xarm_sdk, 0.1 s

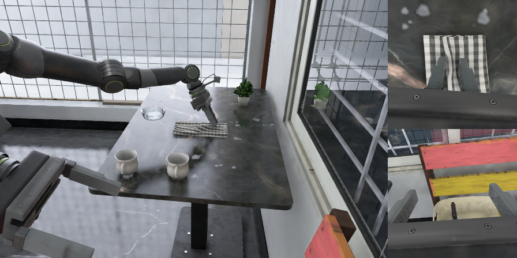R 547 -270 990, 93 0 -38, 0 -100 0, 110. L 703 534 731, 48 -21 -85, -15 -98 15, 20. Camera 689 -575 1288, -5 88 -47, 100 6 1
right.set_servo_cartesian([547.4, -269.9, 989.8, -179.4, -67.7, -0.7])
right.set_gripper_position(850)
left.set_servo_cartesian([703.4, 534.1, 731.0, 169.8, -30.2, -3.4])
left.set_gripper_position(151)

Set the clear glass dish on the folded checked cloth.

right.set_servo_cartesian([547.3, -269.8, 989.9, -179.3, -67.7, -0.7])
left.set_servo_cartesian([696.0, 541.0, 761.5, 169.9, -28.1, 1.0])
left.set_gripper_position(460)
